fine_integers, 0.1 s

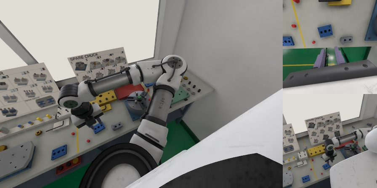R 524 86 981, 0 -1 -100, 20 -98 0, 30. Base. Head -26 49. Camera 241 -34 1447, 60 -29 -75, -44 -90 0
52414,8645,98053,31204,3191,-74,3011,0,0,0,-4504,8485

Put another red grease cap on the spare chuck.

51958,12297,96753,31363,2242,-4,3000,8,5,0,-4501,8485
